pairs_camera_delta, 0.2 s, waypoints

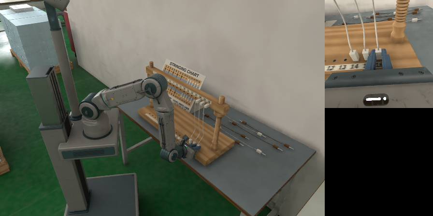R 195 217 1320, 73 -5 68, 64 42 -64, 13. Base. Camera 977, 0 -83 -55

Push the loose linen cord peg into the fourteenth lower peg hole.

position x=+0 y=+3 z=+2 rotation rx=-0.1 ry=-0.1 rz=+0.2 grip=-13
